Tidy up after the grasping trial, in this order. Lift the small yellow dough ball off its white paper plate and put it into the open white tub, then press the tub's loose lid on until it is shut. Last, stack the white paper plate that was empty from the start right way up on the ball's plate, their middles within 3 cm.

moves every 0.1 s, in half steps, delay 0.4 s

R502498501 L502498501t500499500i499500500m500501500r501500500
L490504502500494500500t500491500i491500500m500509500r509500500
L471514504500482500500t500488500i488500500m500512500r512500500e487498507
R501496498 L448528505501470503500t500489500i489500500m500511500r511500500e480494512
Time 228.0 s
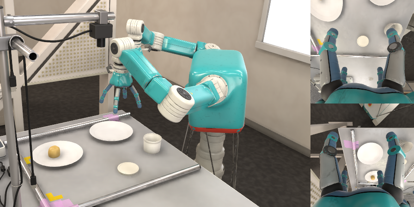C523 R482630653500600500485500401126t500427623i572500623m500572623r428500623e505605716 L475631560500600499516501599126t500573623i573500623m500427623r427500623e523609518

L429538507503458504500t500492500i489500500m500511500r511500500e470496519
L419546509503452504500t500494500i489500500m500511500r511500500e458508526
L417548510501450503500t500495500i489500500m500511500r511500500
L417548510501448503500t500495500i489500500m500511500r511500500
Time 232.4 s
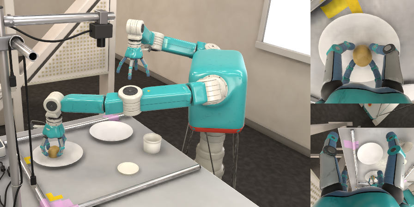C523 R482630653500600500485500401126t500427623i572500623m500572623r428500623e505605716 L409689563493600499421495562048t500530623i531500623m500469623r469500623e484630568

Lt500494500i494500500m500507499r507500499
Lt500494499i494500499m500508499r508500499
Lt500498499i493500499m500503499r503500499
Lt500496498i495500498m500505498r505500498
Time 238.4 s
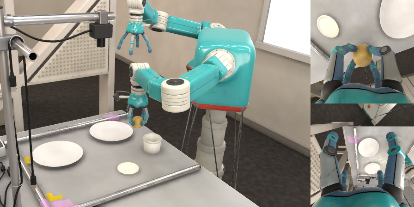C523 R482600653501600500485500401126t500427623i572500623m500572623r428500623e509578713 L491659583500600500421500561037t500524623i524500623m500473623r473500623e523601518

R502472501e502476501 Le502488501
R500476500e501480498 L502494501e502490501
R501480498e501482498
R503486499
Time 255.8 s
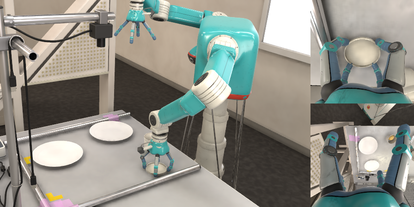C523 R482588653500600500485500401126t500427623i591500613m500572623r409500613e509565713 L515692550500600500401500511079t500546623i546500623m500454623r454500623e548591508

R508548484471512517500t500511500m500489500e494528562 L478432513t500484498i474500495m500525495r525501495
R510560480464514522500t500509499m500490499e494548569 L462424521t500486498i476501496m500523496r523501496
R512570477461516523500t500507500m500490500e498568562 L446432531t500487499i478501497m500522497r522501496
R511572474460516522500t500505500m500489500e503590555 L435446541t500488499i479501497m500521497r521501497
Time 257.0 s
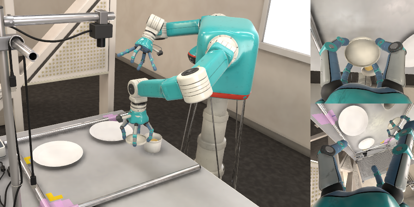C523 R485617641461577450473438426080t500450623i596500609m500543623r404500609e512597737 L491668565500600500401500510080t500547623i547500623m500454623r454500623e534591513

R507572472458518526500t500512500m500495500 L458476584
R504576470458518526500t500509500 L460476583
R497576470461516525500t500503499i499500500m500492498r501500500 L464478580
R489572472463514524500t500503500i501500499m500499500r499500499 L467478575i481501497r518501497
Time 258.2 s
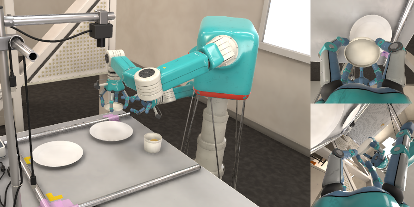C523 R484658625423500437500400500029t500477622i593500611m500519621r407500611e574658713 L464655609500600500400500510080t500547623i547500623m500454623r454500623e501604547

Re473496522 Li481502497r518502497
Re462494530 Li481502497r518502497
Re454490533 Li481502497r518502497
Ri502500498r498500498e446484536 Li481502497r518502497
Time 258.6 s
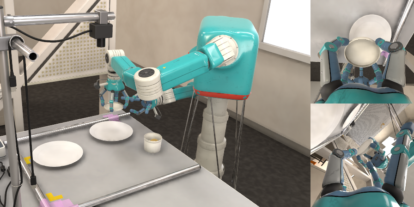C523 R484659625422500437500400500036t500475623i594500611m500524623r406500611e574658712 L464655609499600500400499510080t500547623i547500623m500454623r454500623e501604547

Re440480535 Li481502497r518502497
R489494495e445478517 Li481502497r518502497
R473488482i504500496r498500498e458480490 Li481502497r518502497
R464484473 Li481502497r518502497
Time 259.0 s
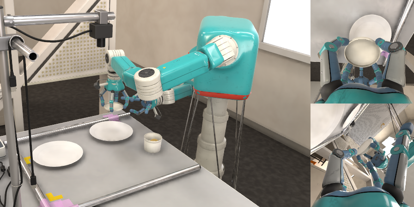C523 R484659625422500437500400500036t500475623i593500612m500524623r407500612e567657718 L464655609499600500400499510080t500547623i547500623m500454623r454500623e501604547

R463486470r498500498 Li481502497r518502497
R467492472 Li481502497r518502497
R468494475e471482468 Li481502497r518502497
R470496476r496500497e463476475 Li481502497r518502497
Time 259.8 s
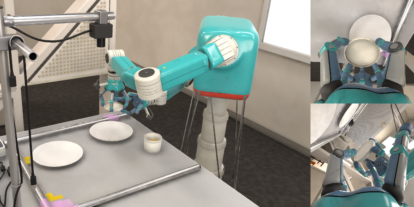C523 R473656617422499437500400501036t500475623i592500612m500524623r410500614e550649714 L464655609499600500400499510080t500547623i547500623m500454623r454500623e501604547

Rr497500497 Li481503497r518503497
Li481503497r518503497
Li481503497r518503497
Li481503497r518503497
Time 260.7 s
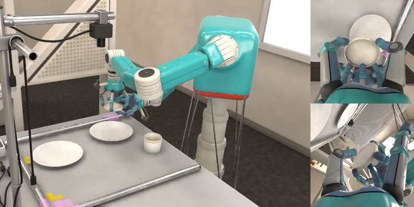C523 R469656613423500437500400500036t500475623i592500612m500524623r407500611e544645711 L464655609499600500400499510080t500547623i547500623m500454623r454500623e501604547

R501496498t500505500m500496500 Li481503497r518503497
Li481503497r518503497
Rt500505500m500495500 Li481503497r518503497
Rt500505500m500495500 Li481503497r518503497
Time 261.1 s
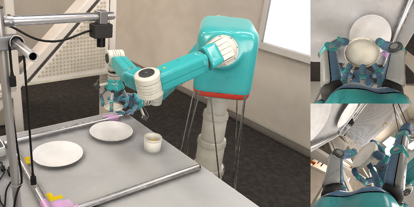C523 R469656614422500437500400500036t500475623i592500612m500524623r407500611e544645711 L464655609499600500400499510080t500547623i547500623m500454623r454500623e501604547

Rt500505500m500495500 Li481503497r518503497
Rt500505500m500495500 Li481503497r518503497
Rt500505500m500495500 Li481503497r518503497
Rt500505500m500495500 Li481503497m500517497r518503497
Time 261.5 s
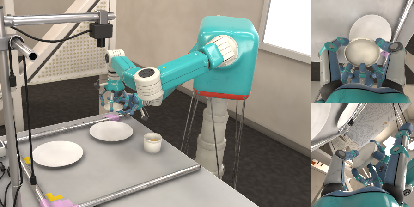C523 R469656613422500437500400500027t500480623i592500612m500520623r407500611e544645710 L464655609499600500400499510080t500547623i547500623m500454623r454500623e501604547

Rt500505500m500495500 Li481503497r518503497
Rt500505500m500495500 Li481503497r518503497
Rt500505500m500495500 Li481503497r518503497
Rt500505500m500494500 Li481503497r518503497
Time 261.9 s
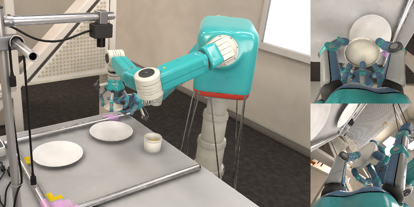C523 R469656613422500437500400500015t500486623i592500612m500515623r407500611e544645710 L464655609499600500400499510080t500547623i547500623m500454623r454500623e501604547

Rt500505500m500494500 Li481503497r518503497
Rt500500499m500494500 Li481503498m500517498r518503498
Rt500503497m500494496r498500498 Li481503498r518503498
Rt500508495i502500499m500489492r500500499 Li481503498r518503498
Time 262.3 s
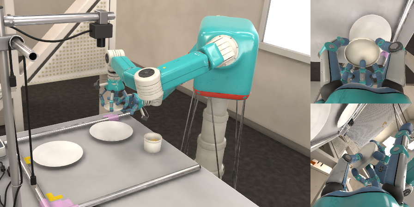C523 R469656613422500437500400500004t500492623i592500612m500510624r406500611e544645710 L464655609499600500400499510080t500547623i547500623m500454623r454500623e501604547

Rt500512493i498500501m500486489r503500502 Li481503497r518503497
Rt500511494i496500503m500486491r505500504 Li482503497r519504497
Ri495500504r504500503 Li482504497r519504497
Ri494500504r503500502 Li482504497r518504497
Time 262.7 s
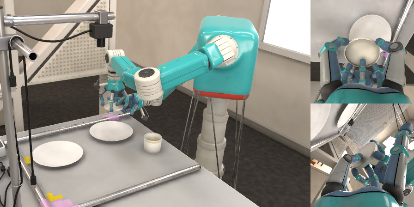C523 R469656613422500437500400500000t500493623i592500612m500506624r407500611e544645711 L464655609499600500400499510080t500547623i547500623m500454623r454500623e501604547

Ri494500504 Li482504497r518504497
Li482504498r518504498
Ri495500503r499500499 Li482504498r518504498
Lt500492500i487503499m500512499r513503499
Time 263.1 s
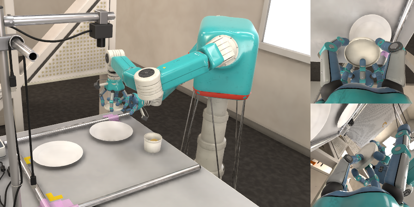C523 R469656613422500437500400500000t500494623i589500614m500506623r414500617e544645710 L464655609499600500400499510080t500547623i547500623m500454623r454500623e501604547

Ri496500502 Lt500498500i496501500m500504500r504501500
Lt500501500i501500500m500499500r499500500
Ri497500501 Lt500502500i502500500m500498500r498500500
Ri497500501 Lt500503500i503500500m500497500r497500500
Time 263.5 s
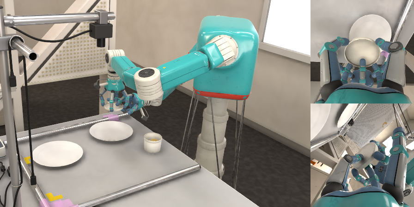C523 R469656613422500437500400500000t500494623i583500619m500506623r418500619e544645710 L464655609499600500400499510080t500547623i547500623m500454623r454500623e501604547

Ri496500502 Lt500504500i504500500m500495500r496500500
Lt500509500i510500500m500489500r490500500
Lm500491500
Li506500500
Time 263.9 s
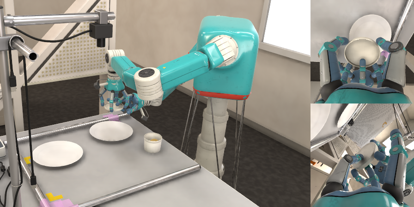C523 R469656613422500437500400500000t500495623i579500620m500506623r419500620e544645710 L464655609499600500400499510084t500549623i549500623m500452623r451500623e501604547

hold
hold
hold
hold
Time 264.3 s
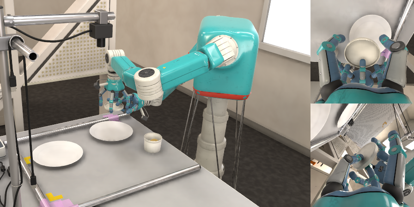C523 R469656613422500437500400500000t500495622i576500622m500506623r419500620e544645710 L464655609499600500400499510102t500558623i558500623m500442623r443500623e501604547

hold
L500494500
L500484500
L502470501
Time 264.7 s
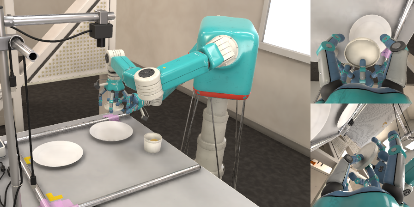C523 R469656613422500437500400500000t500495622i575500622m500506623r419500620e544645711 L464655609499600500400499510104t500558623i558500623m500441623r441500623e501604547

L503446499
L504426497501502498500
L503414499
R502496501504500504500 L503410499e487438498
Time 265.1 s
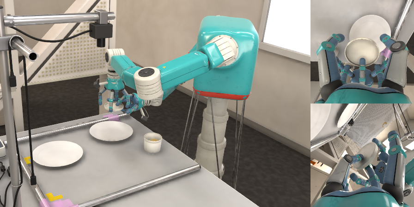C523 R469656613422500437500400500000t500495622i575500622m500506623r419500620e544645711 L464653609499600500400499510104t500558623i558500623m500441623r441500623e500603547

R502496501518500513500 L503418499e488430496
R502496501532500525500 L503434499
R500498500547500539500 L503458499
R500496500560500550500 L500476500e497476501
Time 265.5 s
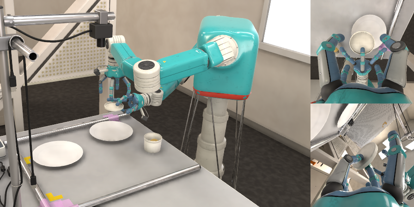C523 R469656613422500437500400500000t500495622i575500622m500506623r419500620e544645711 L464638609500600501401500511104t500558623i558500623m500441623r441500623e499597547

R500496500571500558500e464468509 L500488500e500484500
R502496501577500561500
R500496500581500565500
R500498500583500566500
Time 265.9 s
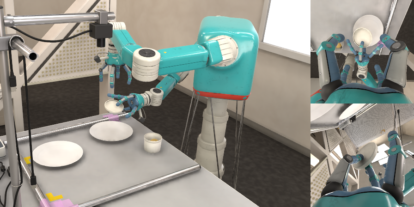C523 R469656613422499437523407472000t500495622i575500622m500506623r419500620e541643712 L464626609500600501401500511104t500558623i558500623m500441623r441500623e497586546

R500496500583500566500e462462499
R502496501583500566500
R500496500583500566500
R501496498583500566500
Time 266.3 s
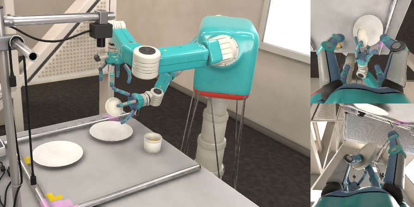C523 R469656613422499437557456430000t500495622i575500622m500506623r419500620e534637713 L464626609500600501401500510104t500558623i558500623m500441623r441500623e497584546

R503494499582500568500e471456486
R502494501582500568500
R500496500578500564500
R500496500572500557500 L503498499
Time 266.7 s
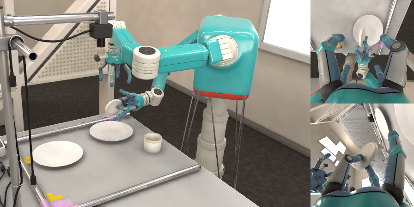C523 R469656614422500437559534427000t500495622i575500622m500506623r419500620e527629713 L464626609500600501401500510104t500558623i558500623m500441623r441500623e497584546

R500496500559500548500 L503502499
R501496498546500537500 L502512501e501496498
R503496499533500528500 L502530501
R503496499522500518500 L500544500
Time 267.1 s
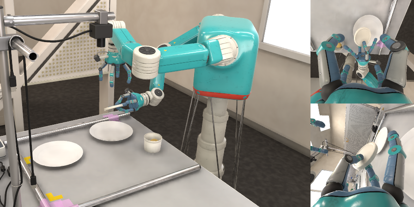C523 R469656613422499437527590466000t500495622i575500622m500506623r419500620e521620710 L464626609500600501401500510104t500558623i558500623m500441623r441500623e497584546

R500496500512500508500 L502554501
L502552501
R502496501 L502540501
L503528499
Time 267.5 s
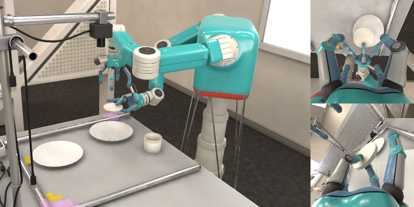C523 R469656613422499437502600497000t500495622i575500622m500506623r419500620e519615707 L464631609500600501401500511104t500558623i558500623m500441623r441500623e497584546

L501512498
hold
hold
hold
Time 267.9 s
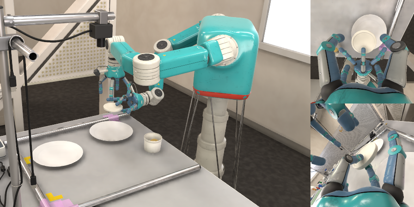C523 R469656613422500437500600500000t500495622i575500622m500506623r419500620e518614707 L464641609500600501401500511104t500558623i558500623m500441623r441500623e498590546

hold
L500516504
L497536510
L496546507
L498544504
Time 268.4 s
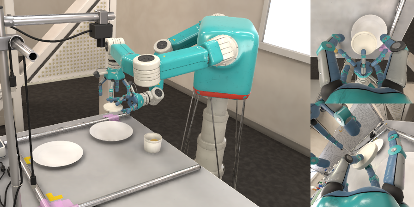C523 R469656613422500437500600500000t500495622i575500622m500506623r419500620e518614707 L464643609500600501401500511104t500558623i558500623m500441623r441500623e498591545

L499538502499498502500
L501530503
L502516501500500500500
hold
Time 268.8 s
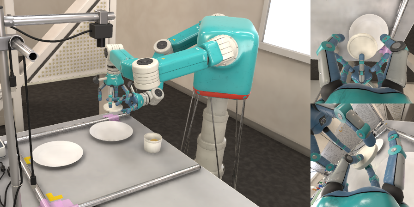C523 R469656613422500437500600500000t500495622i575500622m500506623r419500620e519614707 L463651610500600501401500511104t500558623i558500623m500441623r441500623e498594547

hold
Lt500494500i496500500m500505500r504500500
Li495500500r505500500
Li495500500m500506500r505500500
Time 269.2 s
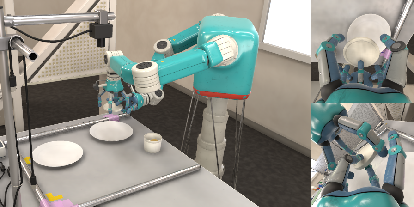C523 R469656613422500437500600500000t500495622i575500622m500506623r419500620e519614707 L463657611500600500401500510104t500558623i558500623m500441623r441500623e498598548

Li495500500m500506500r505500500
Li495500500m500506500r505500500
Lt500499500i495500500m500506500r505500500
Lt500498500i495500500m500505500r505500500
Lt500497500i495500500m500501500r505500500
Lt500496500i500500501r505500500
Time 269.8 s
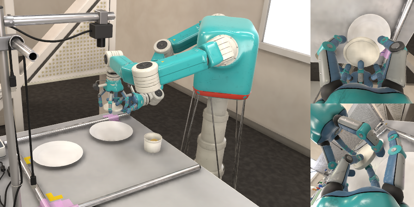C523 R469656613422500437500600500000t500495622i575500622m500506623r419500620e518614707 L463657610500600500401500510092t500553623i553500623m500447623r447500623e498598548

Lt500496500i501500500r505500500
Lt500496500r500500501
Lt500497500r499500500
Lt500499500i497500500m500503500r503500500
Lt500495500i490500500m500511500r511500499
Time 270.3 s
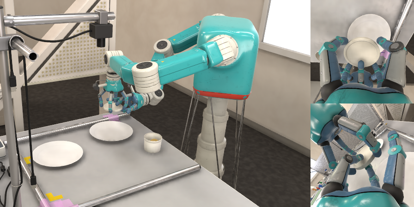C523 R469656614422500437500600500000t500495622i575500622m500506623r419500620e518614707 L463657610500600500401500510085t500550623i550500623m500451623r453500623e498598548

Lt500490499i483500499m500518499r518500498
Lt500488499i481500498m500520498r519500497
hold
Rt500507496m500489493r497500498
Rt500502499m500496498r499500500
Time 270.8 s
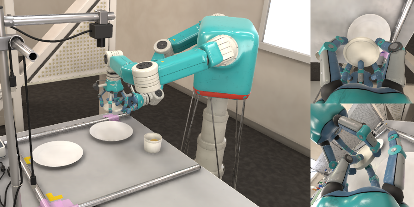C523 R469656613422500437500600500000t500495622i575500622m500506623r419500620e519614707 L463657610500600500401500510082t500547623i549500623m500452623r455500623e498598548

Rt500499500m500501500
Rt500498500m500502500
Rt500497500m500503500
Rt500496500m500504500r501500501
Rt500488500i510500495m500512500r493500495
Rt500485500i514500492m500515500r490500493
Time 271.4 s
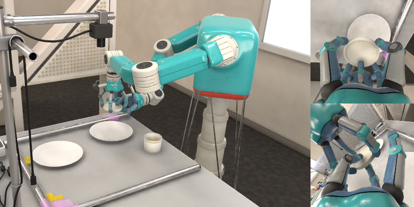C523 R469656613422500437500600500002t500493623i575500622m500508623r418500620e519614707 L463657610500600500401500510080t500546623i549500623m500453623r455500623e498598548

Ri515500491r492500494
Rt500493500i512500491
Rr493500494
hold
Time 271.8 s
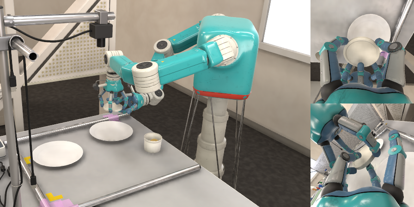C523 R469656613422500437500600500016t500485623i580500620m500515623r416500618e519614707 L463657610500600500401500510080t500546623i549500623m500453623r455500623e498598548

Ri502500498r495500496
Ri504500496
Ri505500496
hold
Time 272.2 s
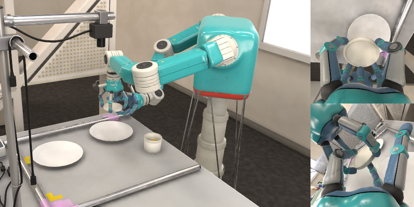C523 R469656613422500437500600500036t500476623i592500612m500524623r408500612e519614707 L463657610500600500401500510080t500546623i549500623m500453623r455500623e498598548

R505496503
R520496514e494494513
R538496530e489494526
R557490547499504497500
R565482557497508492500 L502496496
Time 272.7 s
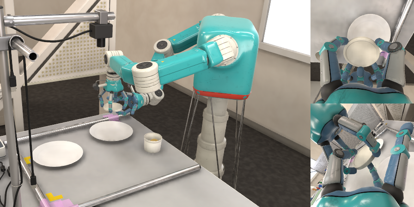C523 R469656613422500437500600500036t500475623i594500611m500525623r404500609e519614707 L463657611500600500401500510080t500546623i549500623m500453623r455500623e498598548

R546460550492516480500 L505498478
R520438537488526467500 L510500454
R503428526484530461500 L517504430500502500500
R498428521484530461500 L528506418500506500500
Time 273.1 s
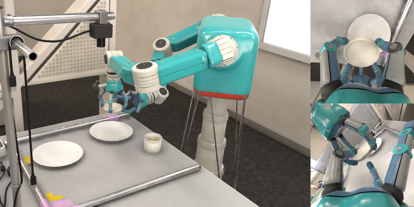C523 R476655620422501438501600500036t500475623i596500609m500525623r404500609e517613713 L463657610500600500401500510080t500546623i549500623m500453623r455500623e498598548

R496428521484532461500e489474504 L548508423500514500500
R494430521485532459500e489474499 L565510437502524501500
R496430521485530459500e493480496 L582510461500534500500
R496430521485530459500e495484493 L591510483500538500500
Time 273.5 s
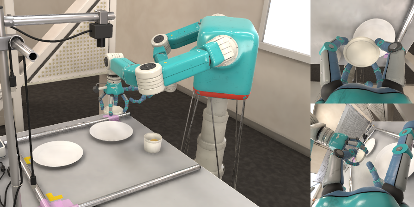C523 R482645629414514451522597489036t500475623i596500609m500525623r404500609e515610722 L465658601500600500401500511080t500546623i549500623m500453623r455500623e502597541

R495430522485532459500 L594510500500540500500
R494430521487530460500 L596512506500540500500
R494432521486530462500 L595516507500536500500
R494436521487528464500 L588520508498530499500
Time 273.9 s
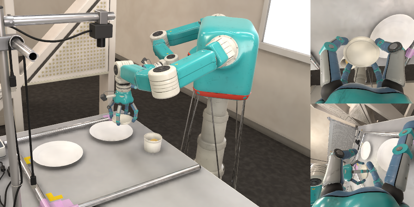C523 R480631634413537468546584471036t500475623i596500609m500525623r404500609e513605723 L478660588500600501404500528080t500546623i549500623m500453623r455500623e514594527

R496448516489522472500 L568522507498518499500
R499464511494514481500 L546518505500508500500
R499480506497508492500 L523510503
R501490503499502497500
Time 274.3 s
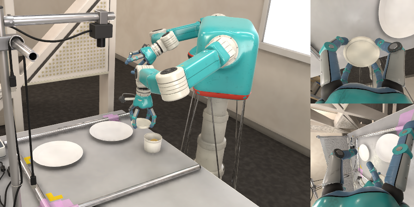C523 R479617640422560482560563450036t500475623i596500609m500525623r404500609e512601720 L499663589500600501416499554080t500546623i549500623m500453623r455500623e520594522

hold
L500496500
L500498500t500486498i478501497m501522496r522501496e497496501
L500512500502500492500t500477495i466501492m501534491r533501490e496502504
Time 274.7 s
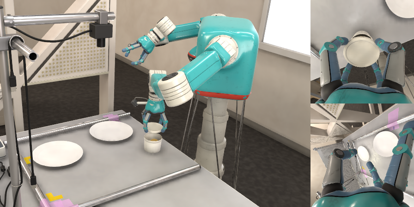C523 R479610642430571487562550440036t500475623i596500609m500525623r404500609e511598717 L510668590500600500421500562080t500546623i549500623m500453623r455500623e522597521

L498524499502500483500t500475494i463501491m501537489r536501489e495510506
L496528498503500481500i463501490m501537489e494512508
R501496498 L496524500503500486500i463501490m501537489
L499518502502500492500i463501490m501537489
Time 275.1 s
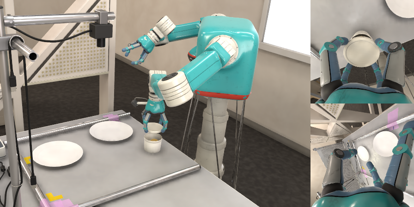C523 R479609642431571487563550440036t500475623i596500609m500525623r404500609e511598717 L510668590500600501421500562080t500546623i549500623m500453623r455500623e522597521

L502514501500500496500i464501490m501537489
L501508498
L503504499
L504502500
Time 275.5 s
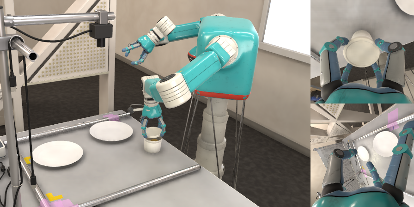C523 R479609642431571487563550440036t500475623i596500609m500525623r404500609e511598717 L509674590512599502422508562079t500546623i548500623m500453623r456500623e521599523

L506498501
L506496501
L506498501499500502500
L506500501500500509500
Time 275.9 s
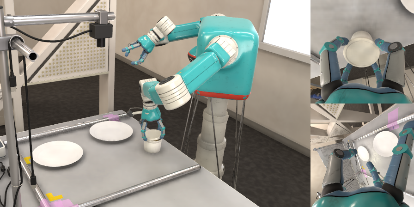C523 R479609642431571487563550440036t500475623i596500609m500525623r404500609e511598717 L509677590514599502422510562079t500546623i548500623m500453623r456500623e521601523

L506504501498500517500
L505506498497500519500
L503506499498500517500
L502506501
